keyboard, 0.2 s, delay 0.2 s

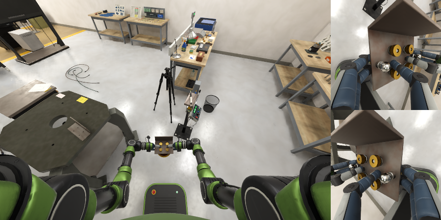R 38 955 334, -60 79 13, 80 59 8, 24, tips 0 -19 146, 12 25 149, -12 18 147. L -63 951 333, 59 79 18, 81 -59 -6, 27, tips 0 18 145, 12 -30 149, -12 -22 148. Base. Head 0 52. Camera 1023, 0 79 62, 100 0 0

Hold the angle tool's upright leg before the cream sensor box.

R> x15 middle 0 0 -1 L> x15 B 8 6 -1.4
